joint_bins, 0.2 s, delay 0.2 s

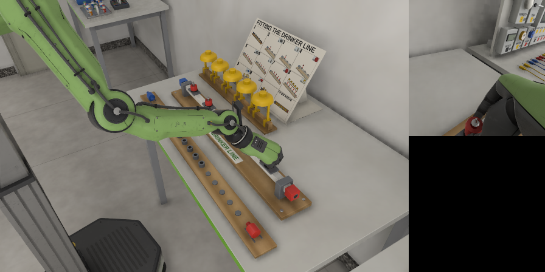R joints 8 29 60 -35 81, 512 -478 102, 38 15 -91, 37 -93 0, 12, tips 14 28 124, 15 64 125, 7 45 62, -10 43 56. Torso joints 937. Base. Camera -48 -939 786, 45 63 -63, 78 -62 -7

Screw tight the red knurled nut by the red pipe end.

128 128 128 128 128 45 128 125 128 128 130 128 128 128 128 128 128 128 128 128 128 128
